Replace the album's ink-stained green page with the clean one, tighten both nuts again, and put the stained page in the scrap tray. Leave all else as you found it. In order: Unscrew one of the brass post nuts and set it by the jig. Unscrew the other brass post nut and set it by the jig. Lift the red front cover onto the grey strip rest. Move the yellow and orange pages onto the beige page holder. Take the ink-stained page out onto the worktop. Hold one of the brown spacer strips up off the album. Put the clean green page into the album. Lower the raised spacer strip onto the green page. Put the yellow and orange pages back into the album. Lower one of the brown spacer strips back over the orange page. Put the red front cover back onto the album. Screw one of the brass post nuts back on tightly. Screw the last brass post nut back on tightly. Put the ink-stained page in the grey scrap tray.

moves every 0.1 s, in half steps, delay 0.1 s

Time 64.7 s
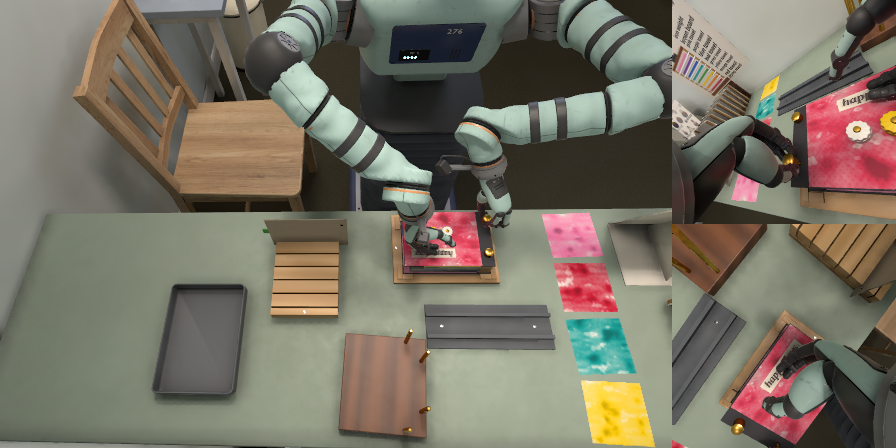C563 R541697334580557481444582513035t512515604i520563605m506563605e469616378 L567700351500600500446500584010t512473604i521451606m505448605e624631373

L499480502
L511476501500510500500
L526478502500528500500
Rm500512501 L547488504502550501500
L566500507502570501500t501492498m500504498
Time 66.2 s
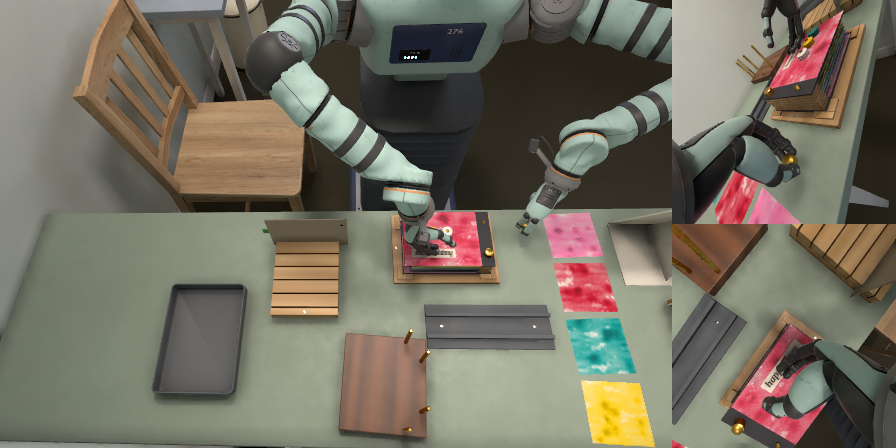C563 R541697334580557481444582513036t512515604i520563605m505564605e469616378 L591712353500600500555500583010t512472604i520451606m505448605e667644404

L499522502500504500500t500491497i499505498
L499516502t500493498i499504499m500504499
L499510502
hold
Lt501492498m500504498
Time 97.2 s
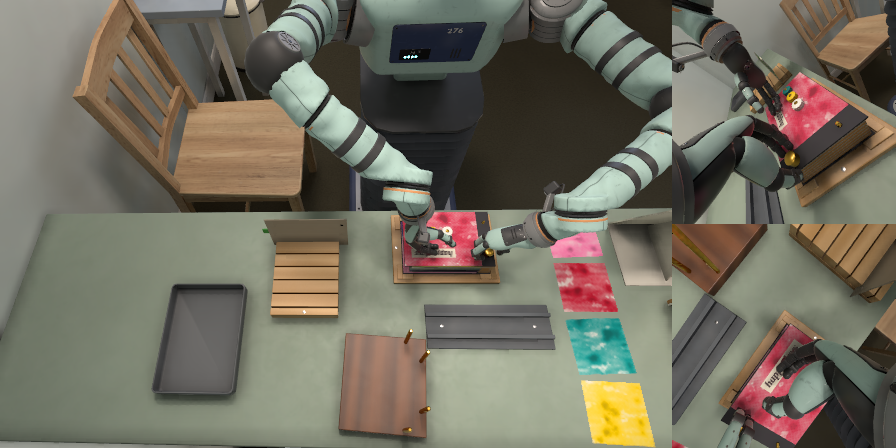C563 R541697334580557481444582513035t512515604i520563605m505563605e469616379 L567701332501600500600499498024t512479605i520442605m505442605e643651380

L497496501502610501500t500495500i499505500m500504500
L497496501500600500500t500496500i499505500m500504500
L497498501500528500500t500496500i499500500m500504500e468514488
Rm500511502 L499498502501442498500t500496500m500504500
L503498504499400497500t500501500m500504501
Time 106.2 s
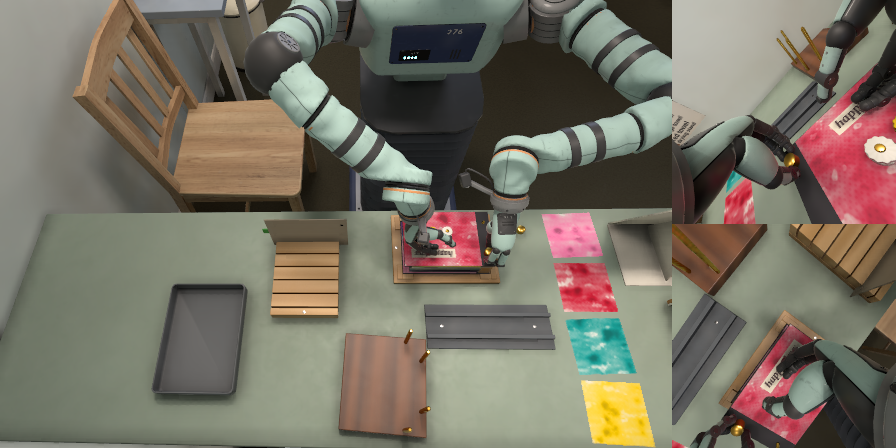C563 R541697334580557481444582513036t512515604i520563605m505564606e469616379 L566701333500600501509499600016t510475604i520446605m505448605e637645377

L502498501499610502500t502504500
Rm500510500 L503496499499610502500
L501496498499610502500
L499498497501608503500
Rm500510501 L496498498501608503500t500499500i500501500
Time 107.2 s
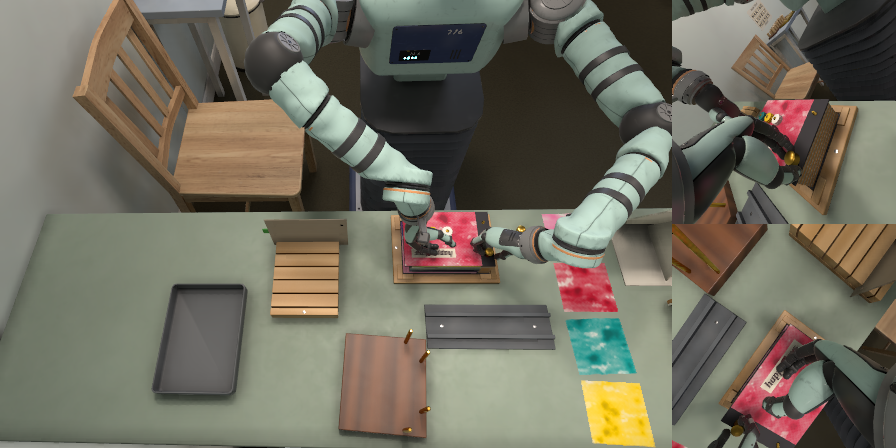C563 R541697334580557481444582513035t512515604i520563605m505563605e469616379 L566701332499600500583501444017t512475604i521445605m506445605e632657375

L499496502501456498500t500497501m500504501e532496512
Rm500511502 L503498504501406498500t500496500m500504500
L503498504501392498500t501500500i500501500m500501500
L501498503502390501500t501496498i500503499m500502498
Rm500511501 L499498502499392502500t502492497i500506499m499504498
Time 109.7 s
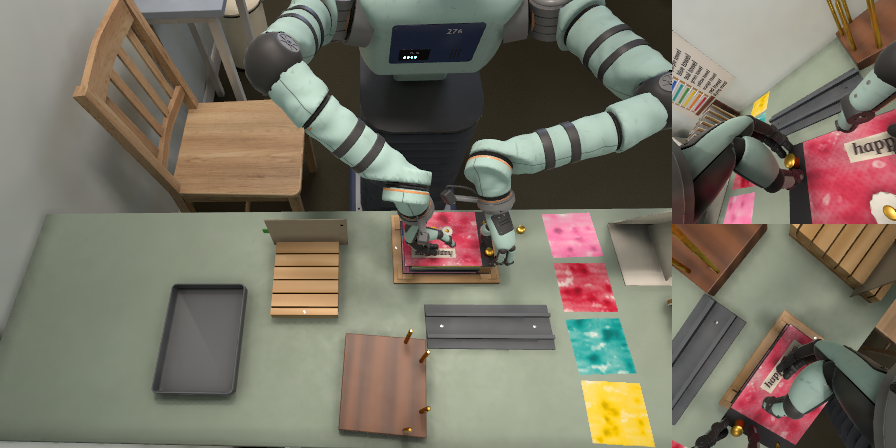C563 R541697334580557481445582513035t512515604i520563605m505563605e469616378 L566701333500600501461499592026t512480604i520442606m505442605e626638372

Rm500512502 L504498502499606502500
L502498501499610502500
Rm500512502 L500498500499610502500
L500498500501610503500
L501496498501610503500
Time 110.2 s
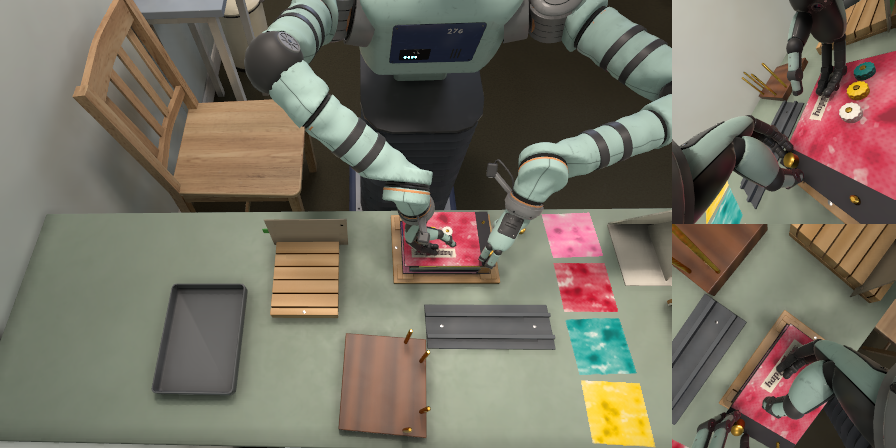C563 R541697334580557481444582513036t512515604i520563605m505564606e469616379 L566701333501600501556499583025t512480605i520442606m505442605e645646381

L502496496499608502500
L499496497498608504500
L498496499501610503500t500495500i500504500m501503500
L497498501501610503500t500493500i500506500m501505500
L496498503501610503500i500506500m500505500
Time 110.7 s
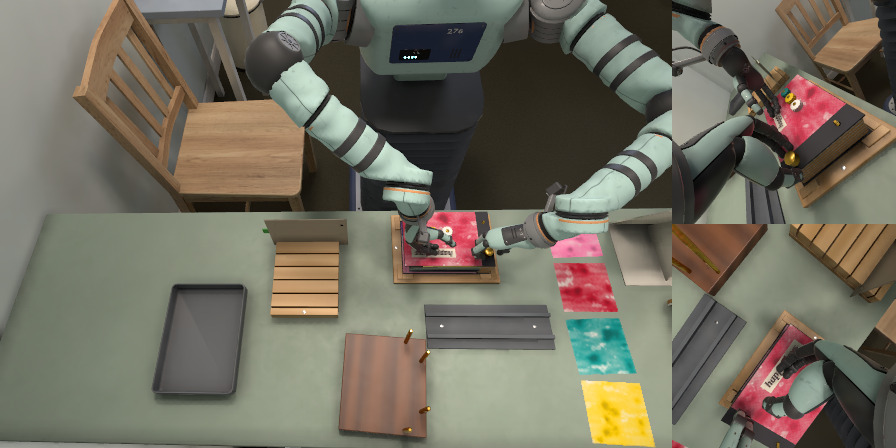C563 R541697334580557481444582513036t512515604i520563605m505564606e469616379 L567701333501600500600499494022t512478605i520444606m505443605e643653380

Rm500510500 L497498501502610501500t500494500i500506500m500505500
L497496501500590500500t500494500i500501500m500505500
L497496501501508498500t500494500i500501499m500500499
Rm501511501 L499496502501430498500t500496498i500505498m500501499e557496520
L503496504500398500500t501492497i499508498m500503499
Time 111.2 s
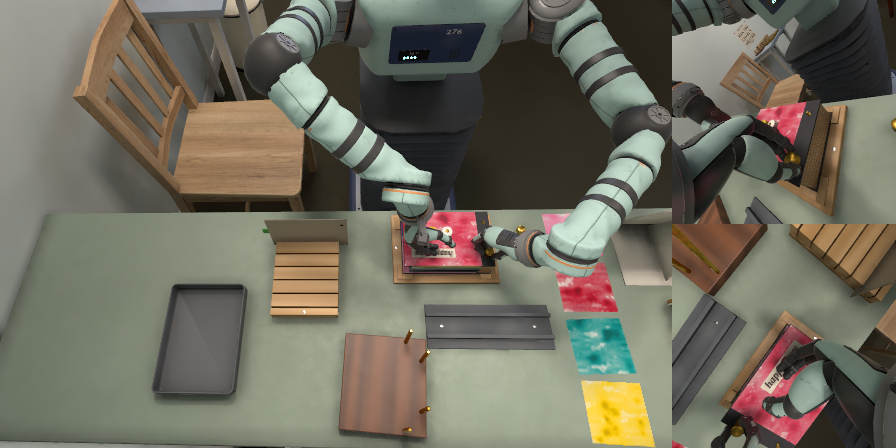C563 R541697334580557481445582513035t512515604i520563605m505563605e469616378 L566701332500600501584500446012t512472606i520447606m506448605e628657373

Rm501512502 L503498504500392500500t502488495i499509498m500505498
L499498502500392500500t503488496
L499496502500392500500m499505498
L499496502500394500500
L498498504500394500500t504488496
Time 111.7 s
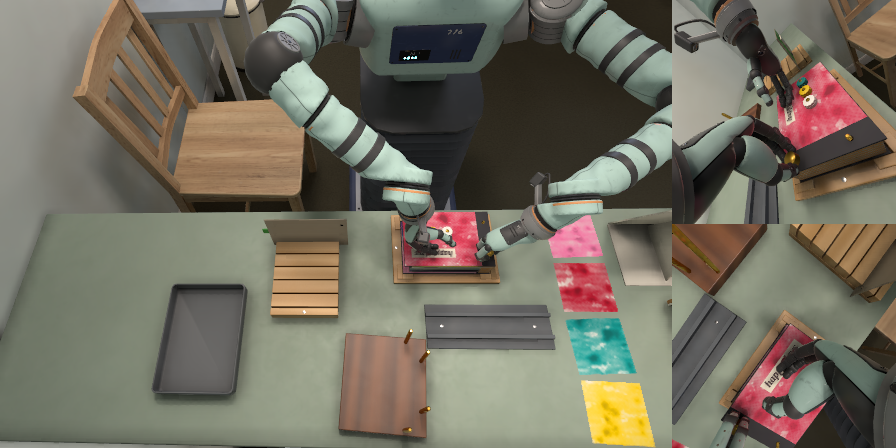C563 R541697334580557481444582513036t512515604i520563605m506564606e469616379 L566701333501600501591499542010t511471604i521449606m505449605e646650382

L498496504499394502500
L496496503497392501500
L497498501498392499500
Rm500510501 L497496501498392499500
L496496500498390499500e411468459
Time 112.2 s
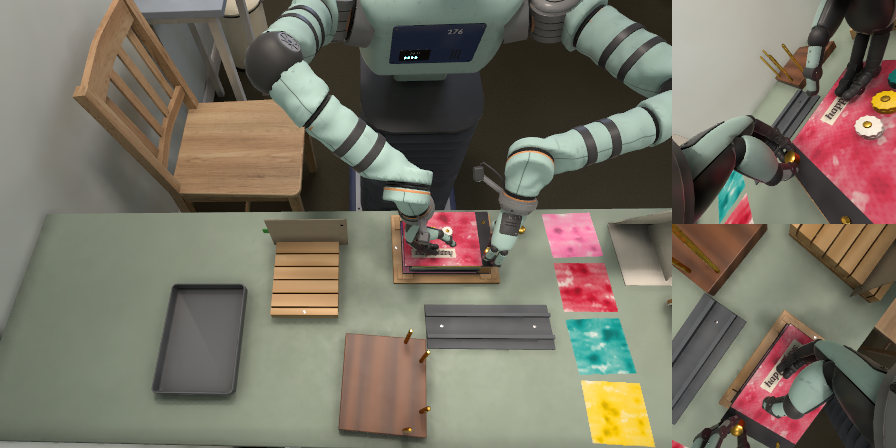C563 R541697334580557481444582513036t512515604i520563605m506564606e469616379 L566701333499600501512499599009t512471604i521448606m505450604e642643379

L496496500499398497500t503492498i498506498m500502500
L498496499499436497500t501497499i499502499m500501500
L498496499499482497500t501500500i500499500m500499500
L500496500499540497500t500501500i501498500m500498500
L500498500500586500500t500501500i500498500m500498500
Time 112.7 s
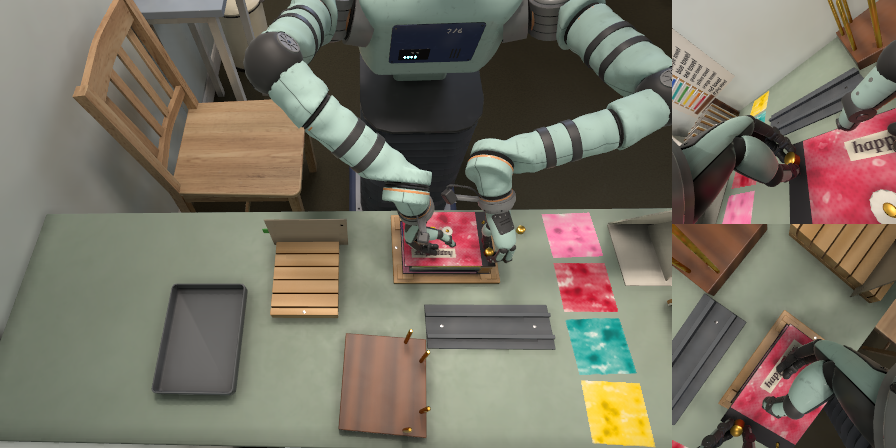C563 R541697334580557481445582513035t512515604i520563605m505563606e469616378 L566701333499600501460499592012t511473604i521447606m505449605e626636373

L500498500500604500500t500502500i500497500m500497500
L500498500498610499500t501505500i500494500m500494500
L500498500499610502500t501506500m500493500
L503498499501608503500i499497500m501496500
L503498499501606503500
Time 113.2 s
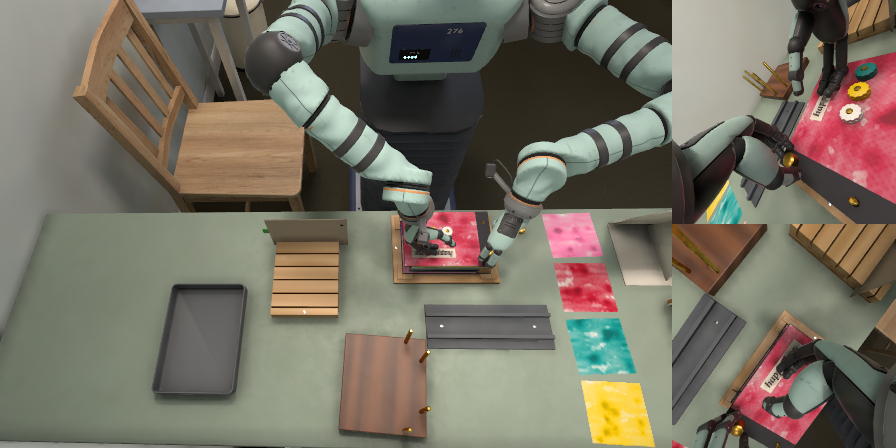C563 R541697334580557481444582513035t512515604i520563605m505563606e469616379 L566701333501600501555498584024t512478605i521441606m505442605e645644381

L501496498499606502500
L497496496499606502500m500499500
L496498498501608503500t500497500i500504499m500502500
L497498501503610504500t500494500i500507499m500504500
Rm500511500 L497496501504610502500
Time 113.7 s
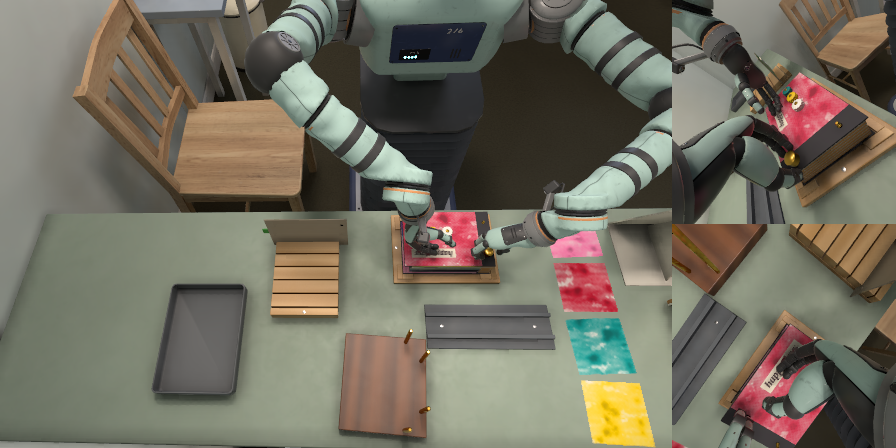C563 R541697334580557481444582513035t512515604i520563605m505563606e469616379 L567701333501600500600499498023t512479605i520443605m506442605e644652380

L497496501502610501500t500495500i500505500m500504500
L497496501500598500500t500496500i500499500m500504500
Rm500511501 L496498503500526500500t500496500m500502500
L498498504501442498500t500495500m500499500e544516518
L503496504501402498500t501497499i500503500m500501500
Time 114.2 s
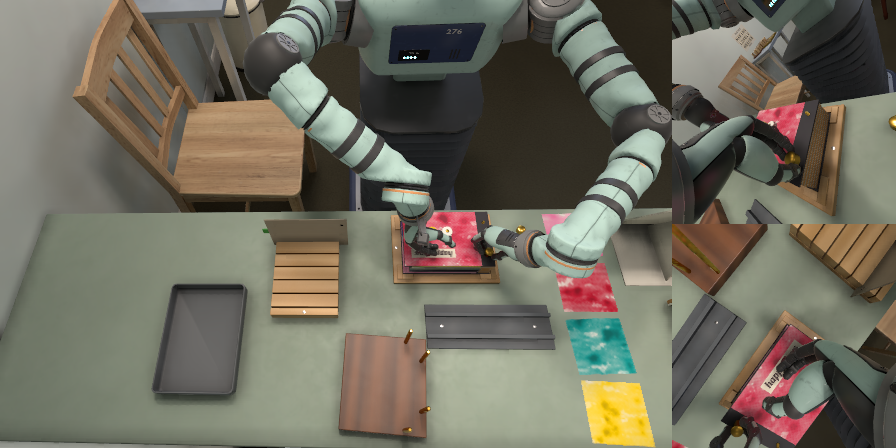C563 R541697334580557481445582513035t512515604i520563605m505563605e469616378 L566701332499600500582501442014t512473605i520445605m506447605e627656373

L501496503500392500500t502493497i499505499m500503499
Rm500512502 L499498502500390500500t502489496i499507498m499506498
L499498502500390500500
L498496504499392502500
L497496505499392502500t504491497i499506499m500503499
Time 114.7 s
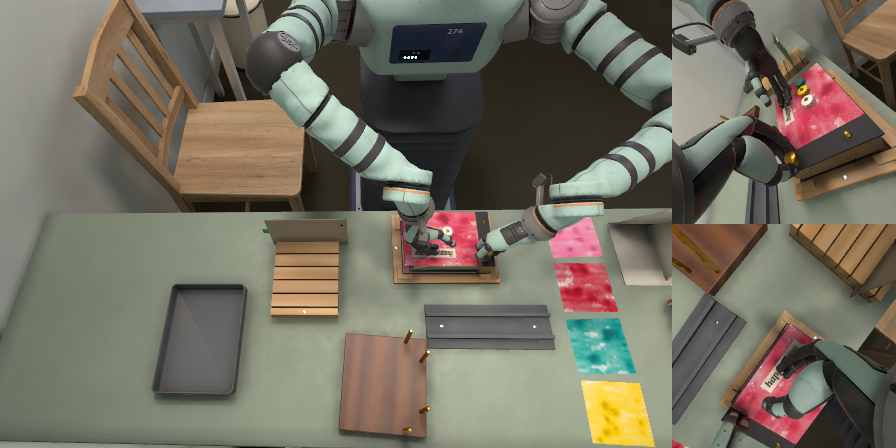C563 R541697334580557481444582513036t512515604i520563605m505564605e469616379 L567701333501600500592499539009t509470604i520447605m505450604e646653382

L496494503501392503500t506491497
L496494503499390502500t508491498
L495494502500390500500i498507498
L495492502498390499500
Rm501510501 L495492502499390497500e413466455
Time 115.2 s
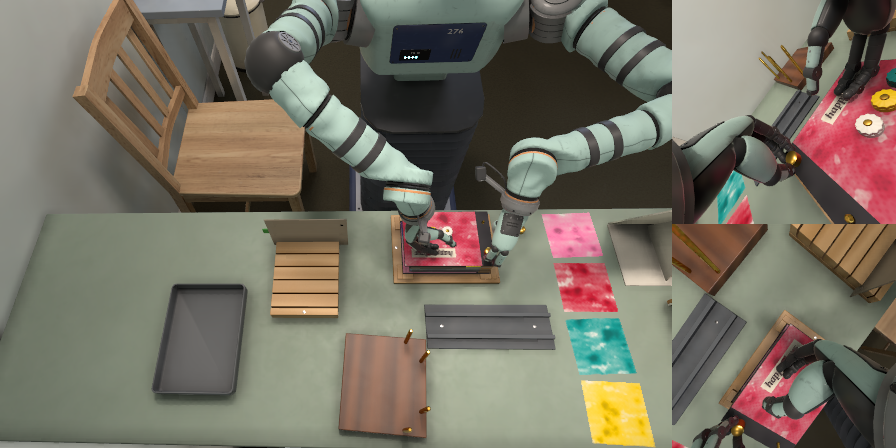C563 R541697334580557481444582513036t512515604i520563605m505564605e469616379 L567701333499600502514499599006t507468603i520448606m505451604e643646380

L492492503499394497500t510494498e404450459
L491490500497422496500t507492498i499507498m500502499e415454472
L492488498497454496500
R499506502 L494490499499478497500
Rm500510501 Lm500502500
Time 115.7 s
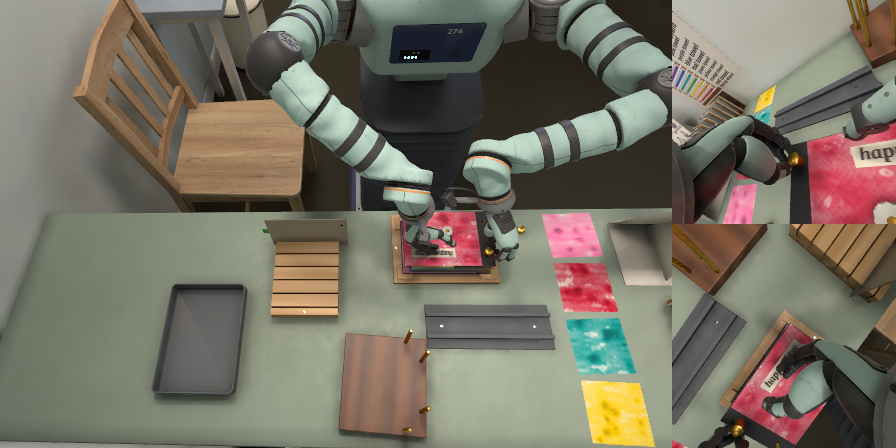C563 R541697335580557481444582513036t512515604i520563605m506564605e469616379 L567700333499600500446500584001t505465602i520449605m505453603e624636372

hold
Li499507498
L497498501500500500500
Lt509493498
hold
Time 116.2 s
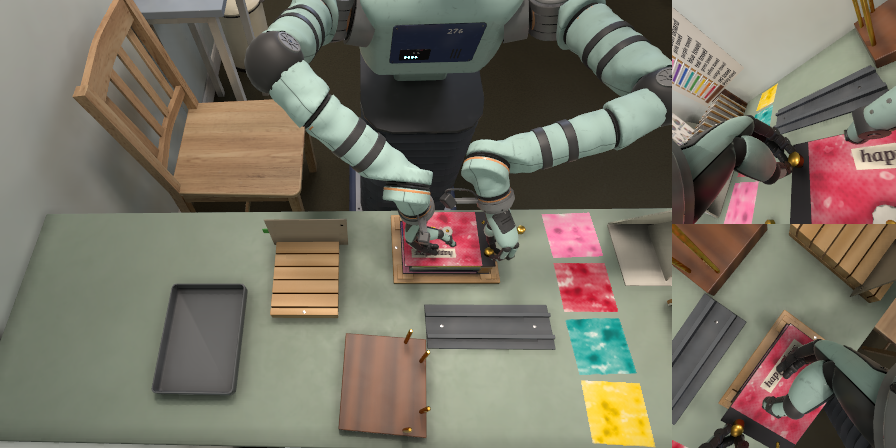C563 R541697334580557481444582513036t512515604i520563605m506564605e469616379 L567700333500600500446499584001t505465602i520449606m505454603e623635372

Rm500510501
Li499508498
Lt508496499i499506498m500499500
Rm499509501 Lt507505501i500500499m500494501
Lt507513502i500494499m500489501
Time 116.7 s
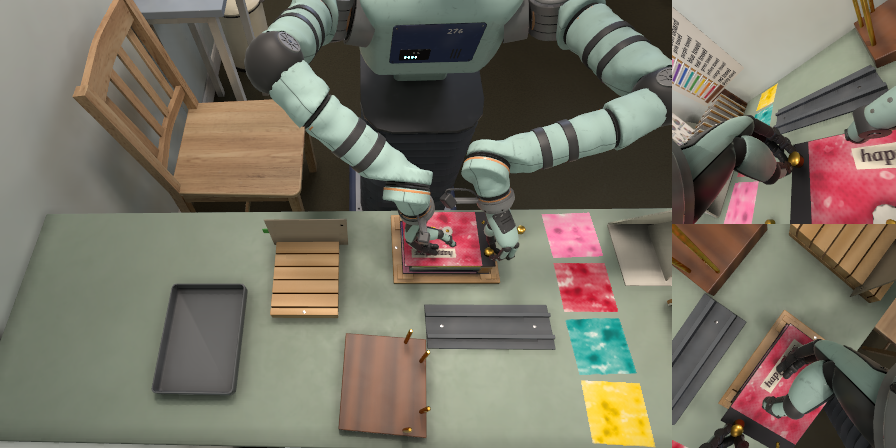C563 R541697334580557481444582513036t512515604i520563605m506564605e469616379 L567700333500600500446499584001t506465602i520449606m505454603e623635372

Lt507514502i500493500m500489502
Lt506512501i500493500
Rm500510501 Lt503506500i500497500
Lt500502500
hold
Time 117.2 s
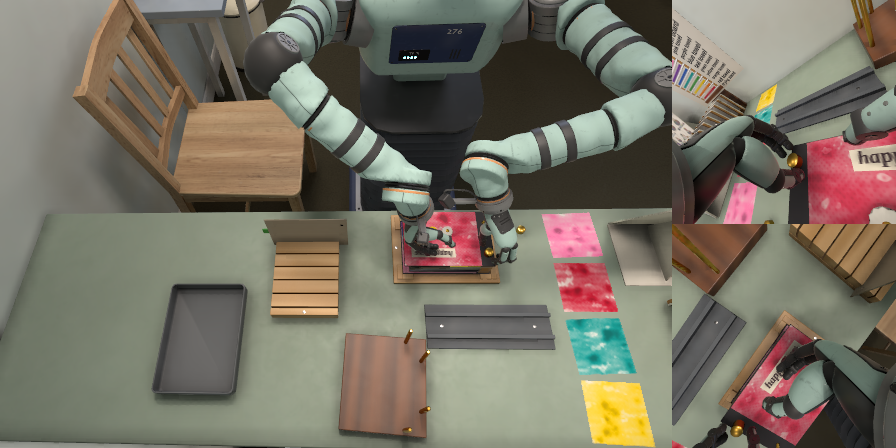C563 R541697334580557481445582513035t512515604i520563605m505563605e469616379 L566700333500600500446500584027t514481604i520441605m505442606e623635372

Rm501511501 L500498500500530500500t499499500
L498498499500574500500
L499502502500598500500
L502502501499604502500
L502502501499606502500
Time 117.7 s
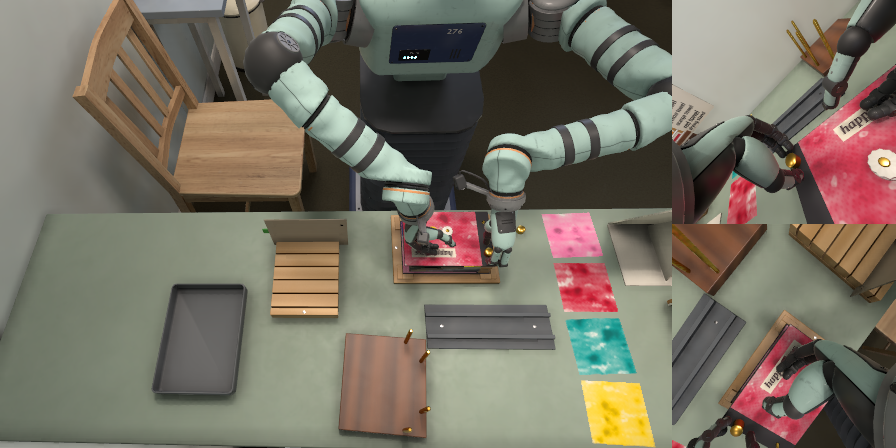C563 R541697335580557481445582513035t512515604i520563605m505563605e469616379 L566701333500600501498499600026t513480604i520441605m505442606e634641375

Rm501511501 L500502500499608502500
L500500500499608502500
L500498500499604502500
Rm500512501 L501496498498572504500e504506502
L499496497500532504500
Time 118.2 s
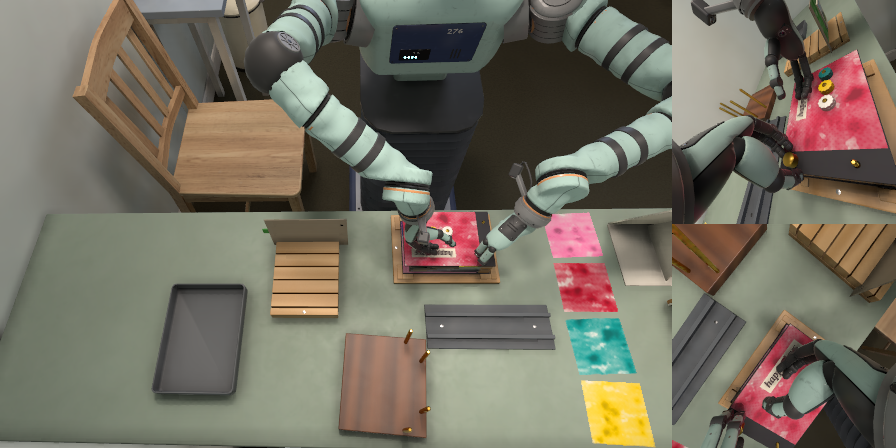C563 R541697335580557481444582513035t512515604i520563605m506563605e469616379 L566701333501600500581499558026t513480604i520441605m505442606e648647383

hold
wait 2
Lm500502499
L497500501t500496500i500504500m500506499
Lm500505500
Li500504500m500504500
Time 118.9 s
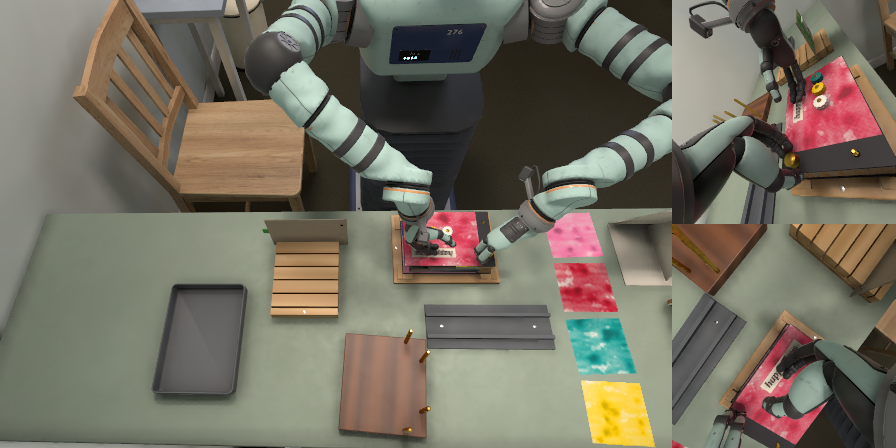C563 R541697334580557481444582513035t512515604i520563605m505563605e469616379 L566701333500600500585500552024t513479604i520442605m505444605e648647383

L499498502t500497500i500505500m500504500
L499498502500492500500t500497500m500505500
L499498502501460498500t500497500i500505500
Rm501512500 L499498502501428498500t500497500i500505500m500499500
L498496504498412499500t500501500i500505500
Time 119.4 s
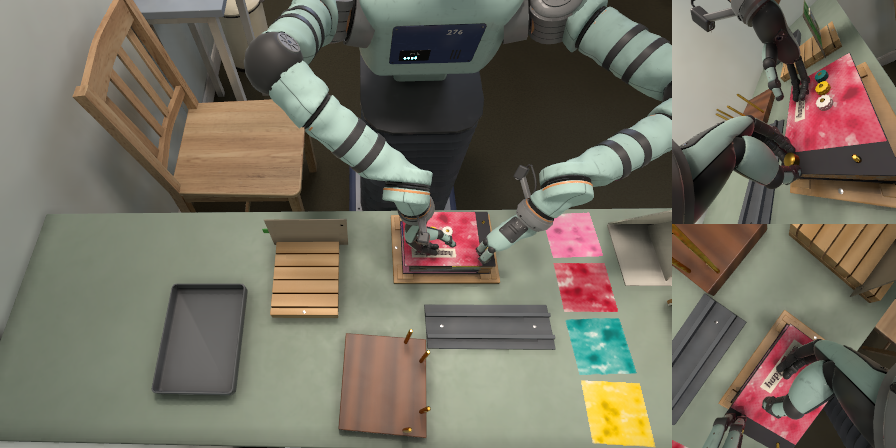C563 R541697334580557481444582513035t512515604i520563605m505563605e469616379 L566701333500600501578500563013t513475604i520448605m505450606e648646383

L496494503498408499500t500497499i499501499m500503498
L497492501500406500500t501493498i499503498m500507498
L499492502498410499500t501489497i498505498m500508498
L499492502498430499500m500506498
Rm500512502 L498492499499452497500
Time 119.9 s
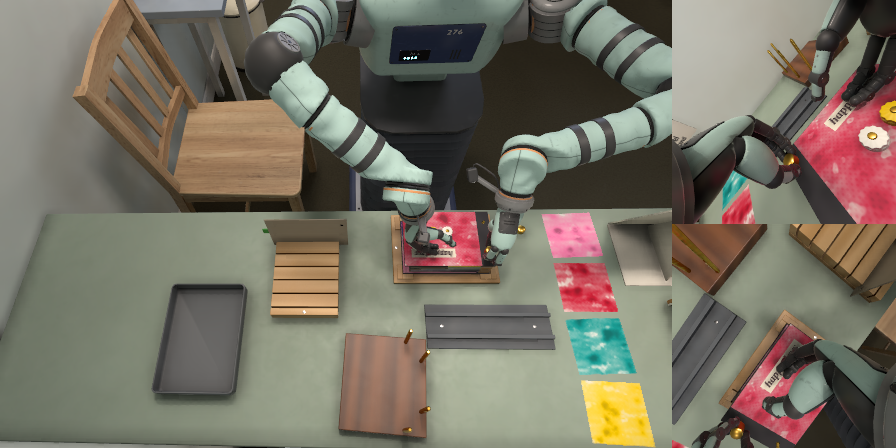C563 R541697334580557481444582513035t512515604i520563605m506563605e469616379 L566700333499600501504499600010t513474604i520450605m505450605e638642377

L500494500499476497500
hold
L499498502500498500500t500493499i500503499m500504499
Lt500493498
hold
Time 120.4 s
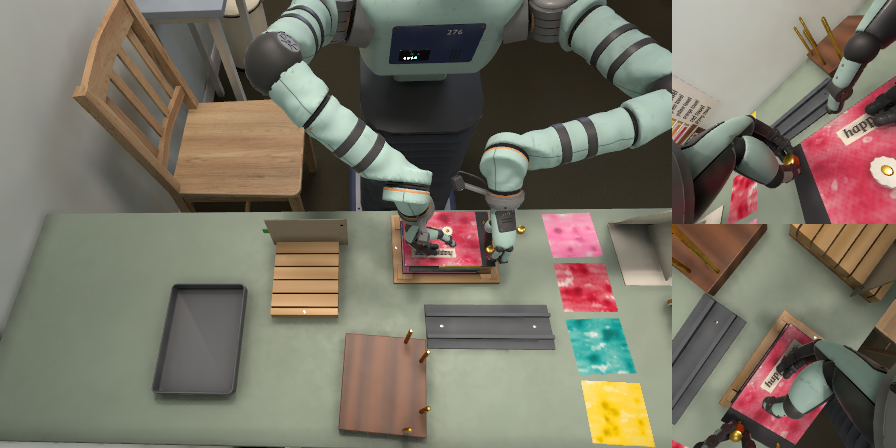C563 R541697334580557481445582513036t512515604i520563605m505564605e469616379 L566700333500600500482500598010t513474604i520451605m505450605e633639375

R499504502 L500496500i499502499m500504498
R495494502 L500486500
R490484502t500499500i500501500m500513501 L504478502500504500500
R482478500500496496500 L527478505500518500500
R470476498499492493500t500496500i500504500m500508499 L555482506500532500500
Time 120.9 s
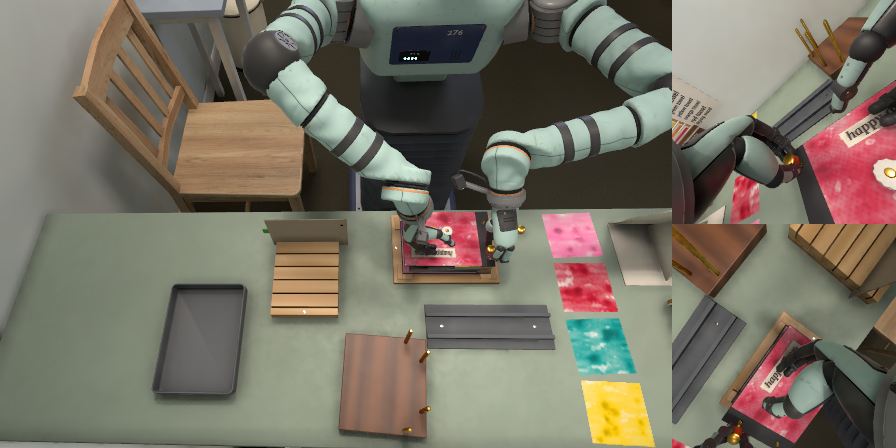C563 R540696334580557481445582513039t512515604i520563605m505571606e467615379 L566698333500600500483500599011t513473604i520450605m505450606e634638375

R454482497498488490500m500496499 L580494507500546500500
R442488495497482487500t500495500i500505500 L590506508501554498500t500492498i500504499m500506498
R437490492498480486500m500494499 L576518505500552500500t500491497m499506497
R438494490498482486500t500496500i500503500 L555528503500546500500t500490497m499507497
R449510494497484487500m500499500 L533542501500540500500
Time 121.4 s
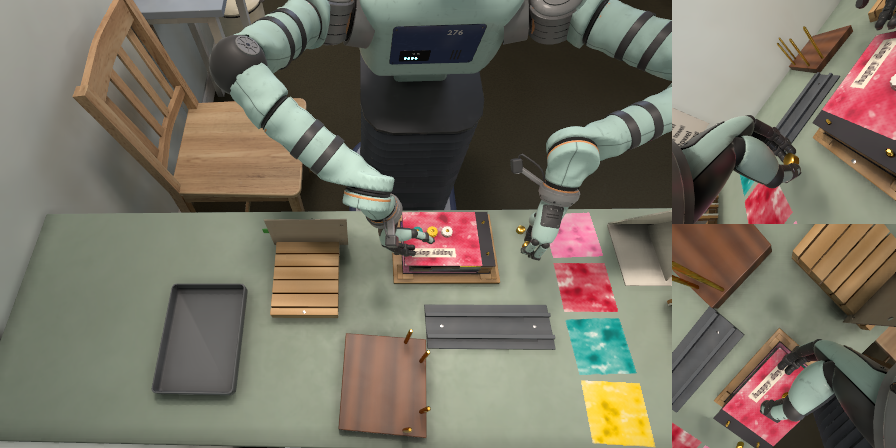C563 R528691333587549491452587505047t512510604i520569605m505571605e451621383 L586698334500600500525500597010t513473604i520450605m505450606e657641391

R466526496498490490500 L515552501500536500500m500506497
R483530498500496496500 L506554501500532500500
R495524502500498500500 L501552503500528500500
R500512504 L501538503500518500500t499493498i499503499m500505498
L501524503500508500500t499494498e493510492
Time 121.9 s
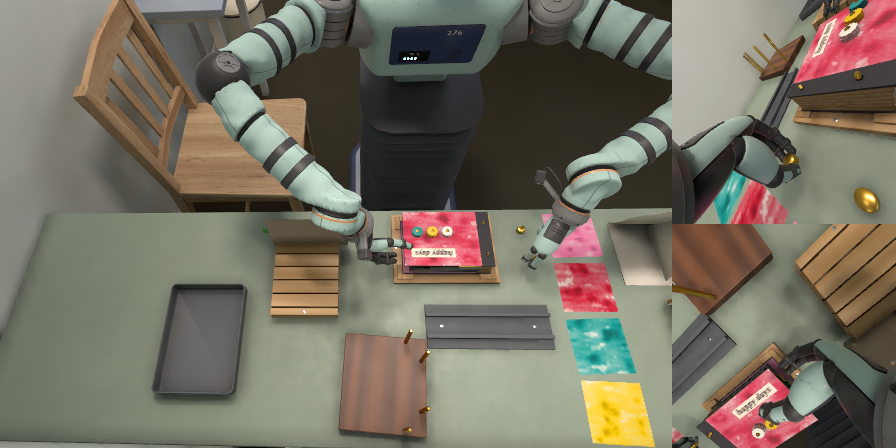C563 R520697332590543499457590501050t512508604i520570605m505571605e444629385 L590712334500600500555500583010t513473604i520450605m505451605e661647396

L498518504i499502499m500504498
L498514504
L499508502
hold
hold
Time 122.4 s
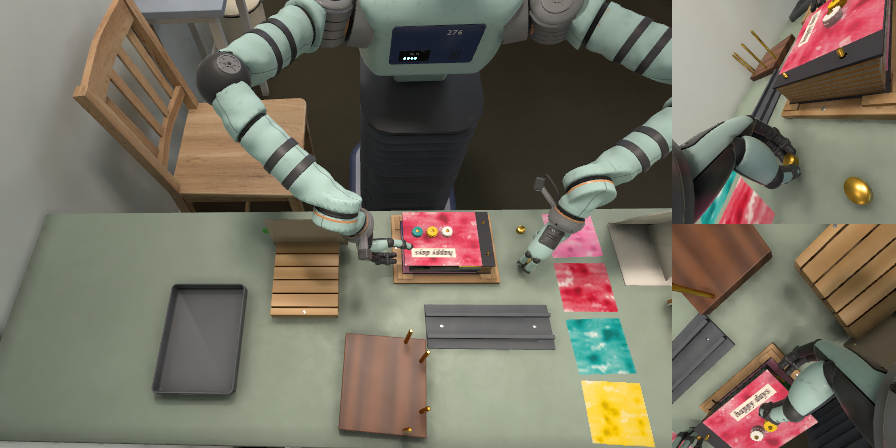C563 R520698332590543498457590500050t512508604i520570605m505570605e445629385 L590717334500600500558500581010t512474604i520451605m505451605e660649395

Lt500491498m500505498
Lt501490497i500503499m500506497
R500498500
R501498498
Lm500506498
hold
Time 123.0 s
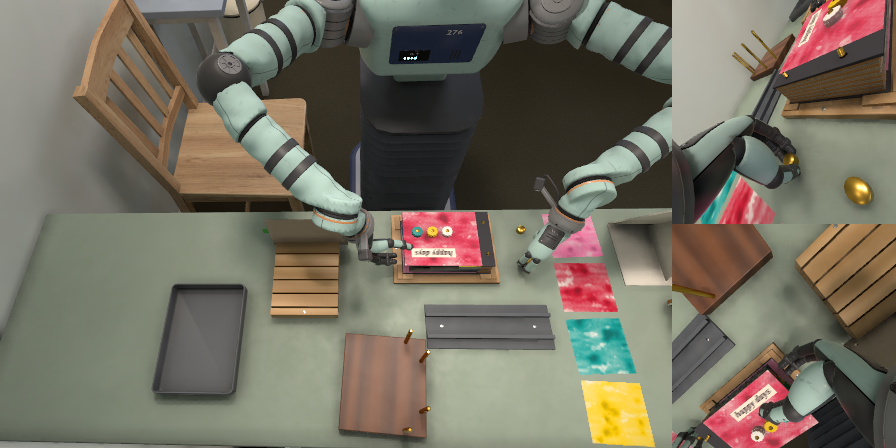C563 R520698331590543498457590501050t512508604i520570605m505570605e445629384 L590717334500600500558500581010t512473604i520451605m505451605e660649395

hold
L499498502
hold
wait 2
L499496502
hold
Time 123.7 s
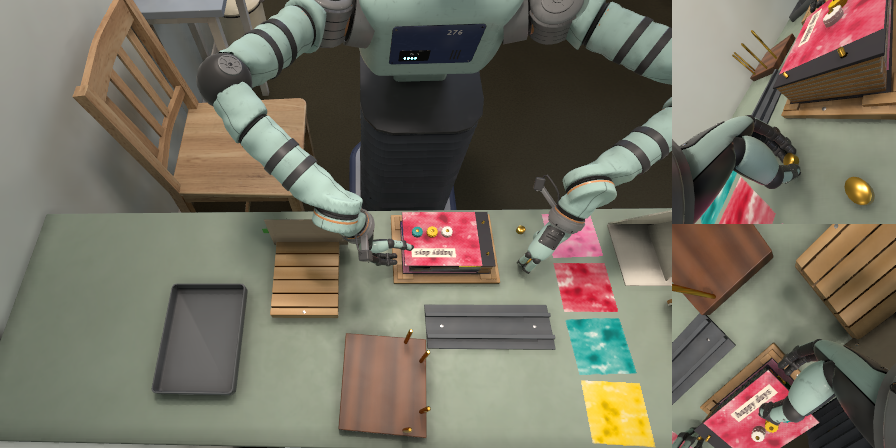C563 R520698331590543498457590501050t512508604i520570605m505570605e445629384 L590717334500600500558500581010t513473604i521451605m505451605e660649395

hold
hold
Lt500493498i499502500m499504498
Lt500498500i500501500m500501500
Lt500501500i500499500m500499500
Lt500502500
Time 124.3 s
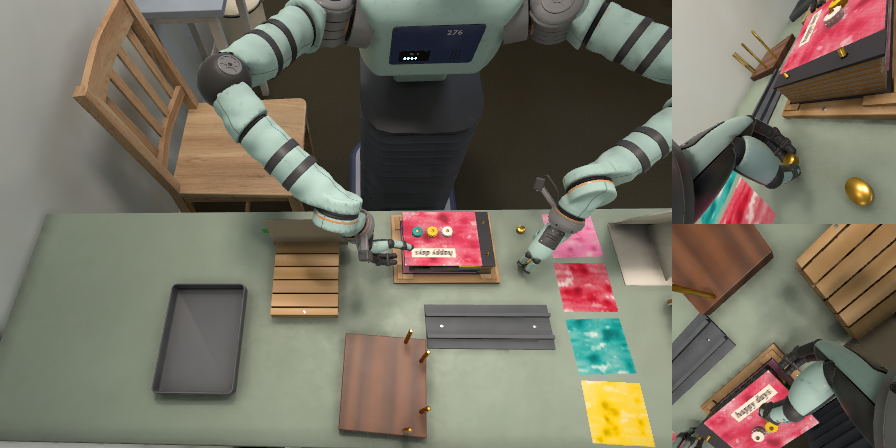C563 R520698331590543498457590501050t512508604i520570605m505570605e445629384 L590717334500600500558500581010t513473604i520450605m505450605e660649395

Lt500502500i500498500m500498500
Lt500502500i500497500m500497500
Lt500506500i500493500m500491500
Lt500506500i500493500m500489500
Lt500504500m500493500
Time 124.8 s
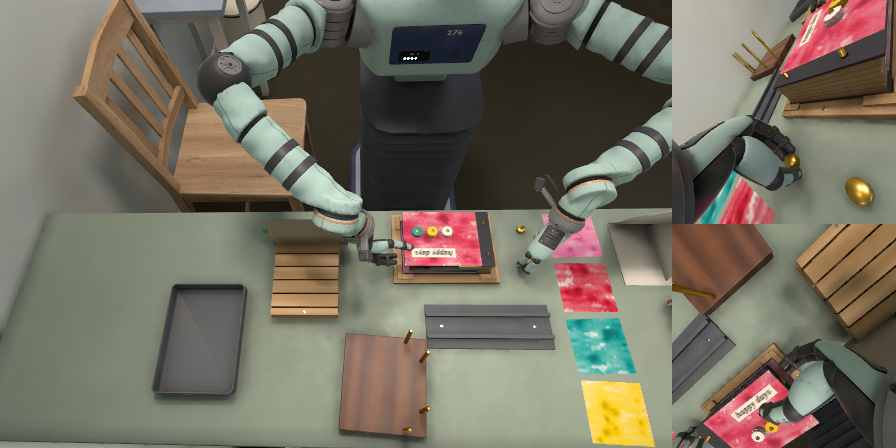C563 R520698331590543498457590501050t512508604i520570605m505570605e445629384 L590717334500600500558500581018t512477604i521447605m505446605e660649395

Lt500501500i499497500m500498500
hold
hold
L499494502
L498482504
L498466504
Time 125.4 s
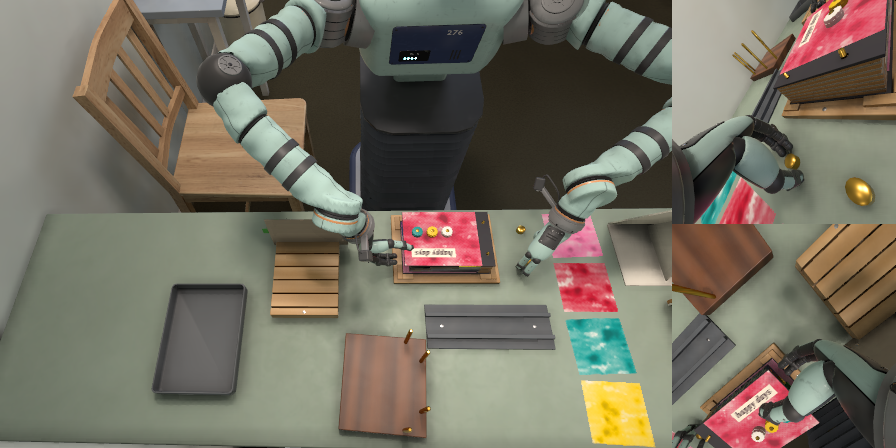C563 R520698331590543498457590501050t512508604i520570605m505570605e445629384 L590717334500600500558500581028t512481604i520441605m505440605e660649395

L496442503
L489420503500498500500i500499500
L477410506500492500500
L458416512502482501500t500502500i500498500m500498500
L435444521503462499500
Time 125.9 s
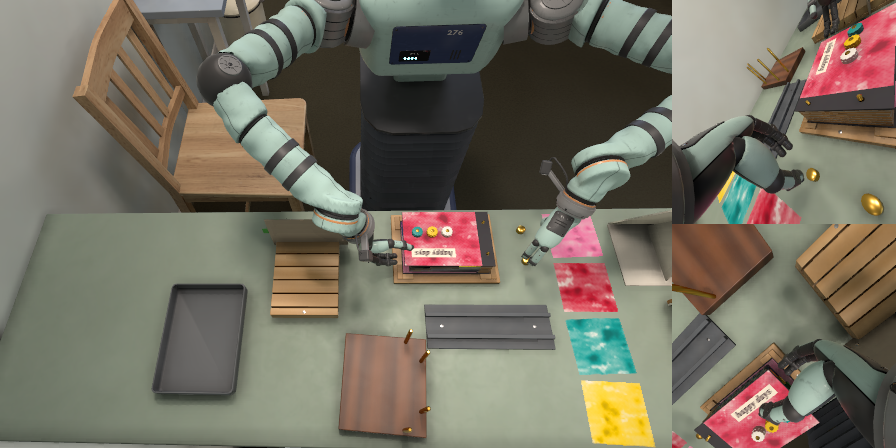C563 R520698331590543498457590501050t512508604i520570605m505570605e445629384 L588700335500600500556500583028t512481604i520440605m505440605e660641396

L414470528501446498500t500503500i500497500m500497500
L404486529498438499500
L403494531497434501500t500503500i500497500m500497500e383474422
L406496530497436501500m500498500
L413496529500444500500
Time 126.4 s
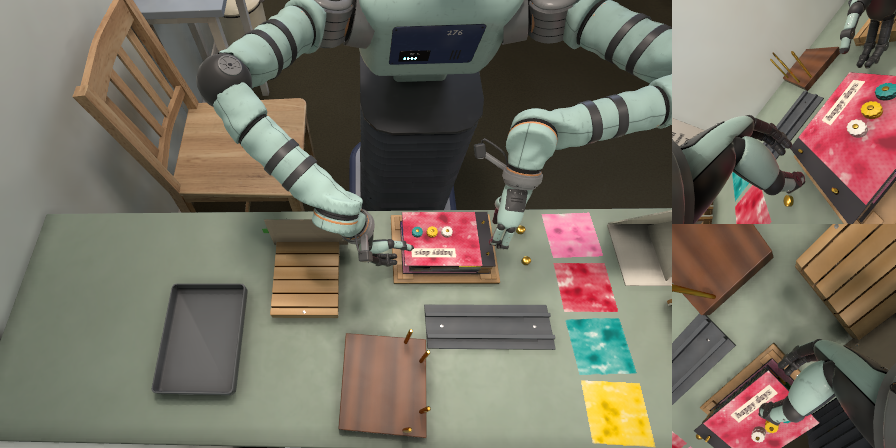C563 R520698331590543498457590501050t512508604i520570605m505570605e445629384 L565692341500600500510500600034t512484604i520437605m505437605e640634379

L430502522500460500500
L447508515500476500500
L464510509500490500500
L478510504
L490504502
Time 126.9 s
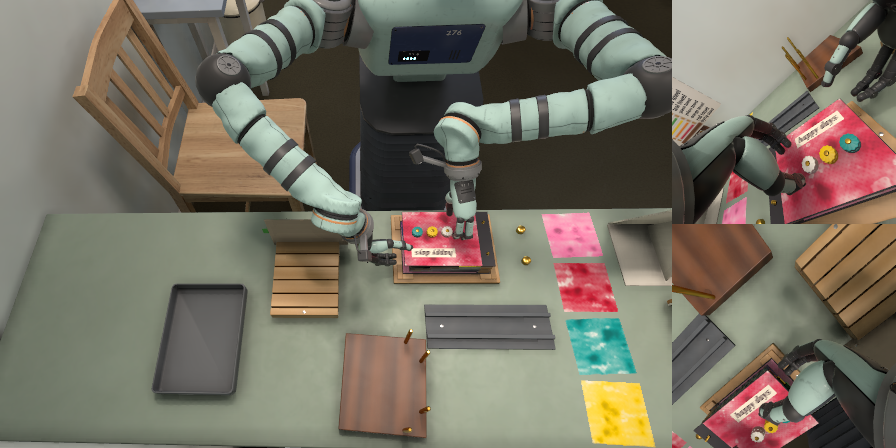C563 R520698331590543498457590501050t512508604i520570605m505570605e445629384 L548694346500600500477500597037t512485604i520436605m505436605e614629371

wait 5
L503496504
hold
hold
L502500501
L502508501
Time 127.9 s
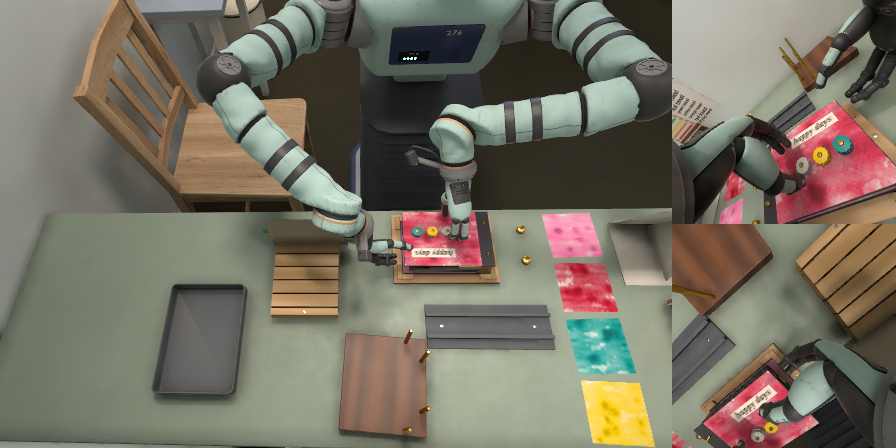C563 R520698331590543498457590501050t512508604i520570605m505570605e445629384 L546695346500600500477500597037t512485604i520436605m505436605e613629371

L504518502
L504522502
L502520501t501497500i500502500m500503500
L501516503t501495500i500504500m500505500
L501514503i500504500m500505500
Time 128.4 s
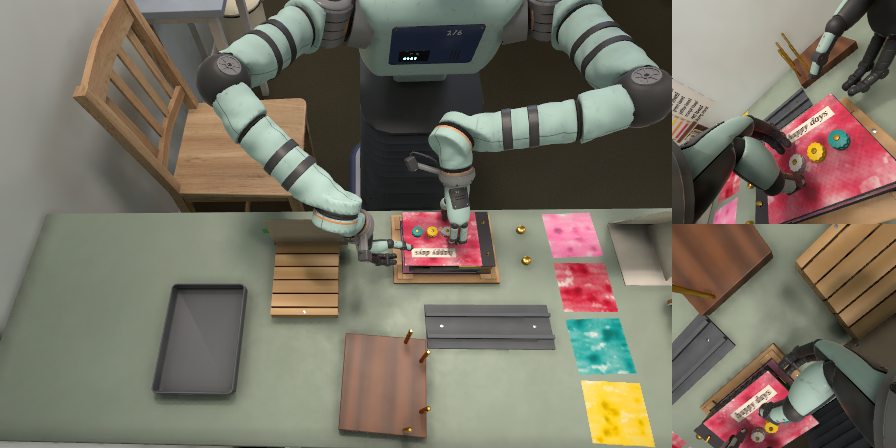C563 R520698331590543498457590501050t512508604i520570605m505570605e445629384 L547700346500600500477500597036t512485604i520436605m505436605e612633370

Lt500496500i500504500m500505500
Lt500497500i500504500m500505500
L501498503t500497500i500504500m500505500
Lt500497500i500504500m500505500
Lt500497500i500504500m500505500
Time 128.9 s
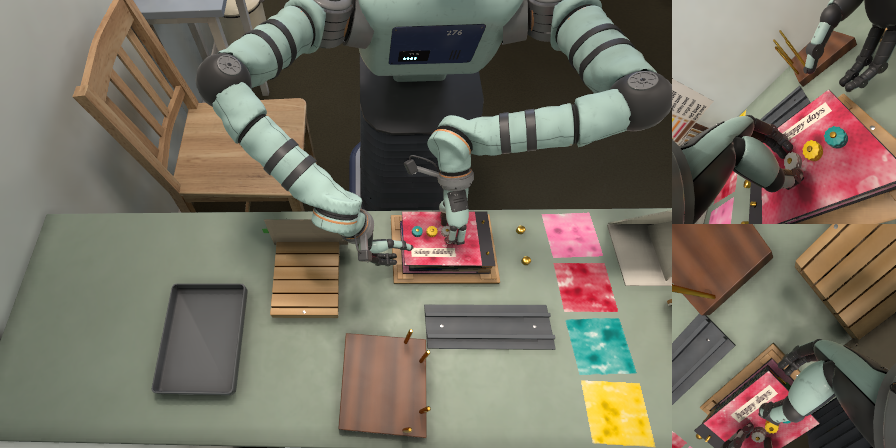C563 R520698331590543498457590501050t512508604i520570605m505570605e445629384 L547702346500600500477500597024t513479604i520442605m505444605e612634369

Lt500497500i500504500m500505500
Lt500501500i500504500m500501500
Li500504500
Li500504500m500499500
Lt500497500i500500499m500502500
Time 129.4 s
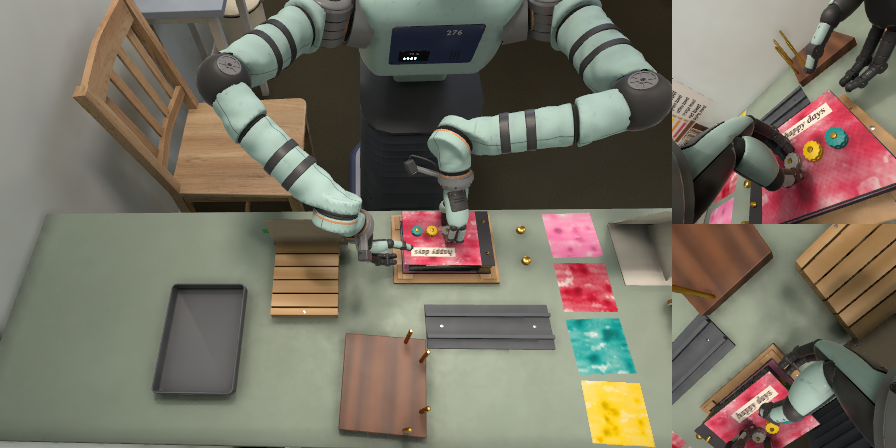C563 R520698331590543498457590501050t512508604i520570605m505570605e445629384 L547702346500600500477500597019t513479604i520447605m505447605e612634369

Lt500492499i500501499m500504499
Lt501488498i499503499m500506498
Li499505499
L502494501t501489497i499506498m500506497
L502486501i499506498
L501480503m499506498
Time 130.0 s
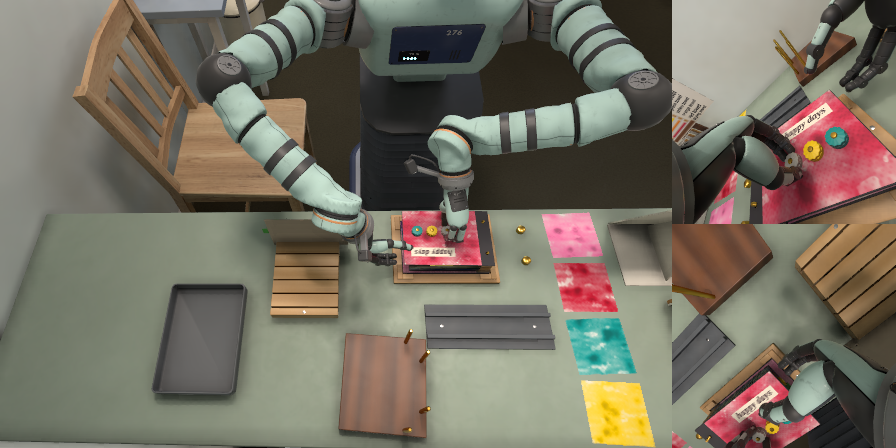C563 R520698331590543498457590501050t512508604i520570605m505570605e445629384 L547702346500600500477500597016t513477604i520448605m506449605e612634370

L501476503
L501478503
L501486503
hold
hold
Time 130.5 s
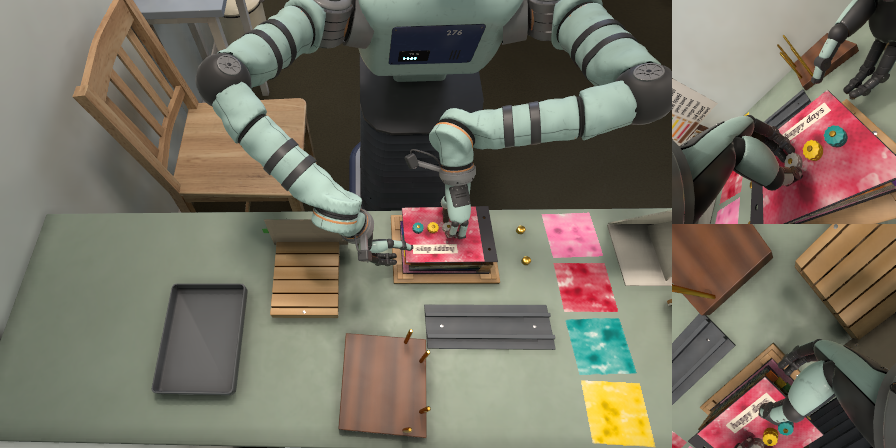C563 R520698331590543498457590501050t512508604i520570605m505570605e445629384 L547698346500600500477500597016t513477604i520448605m505449605e613631370

hold
hold
hold
hold
L508492493
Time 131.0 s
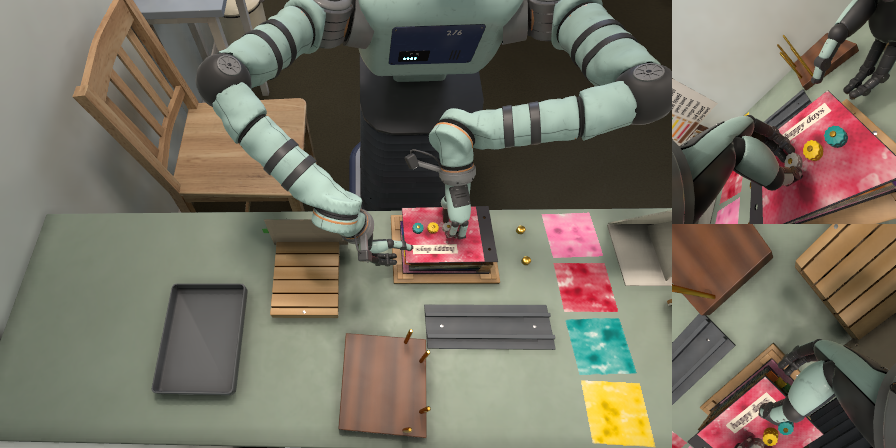C563 R520698331590543498457590501050t512508604i520570605m505570605e445629384 L547698346500600500477500597016t513477604i520448605m505449605e613631370

L516490481498502499500
L527486465
L539484446496502500500
L545490431
L545496422
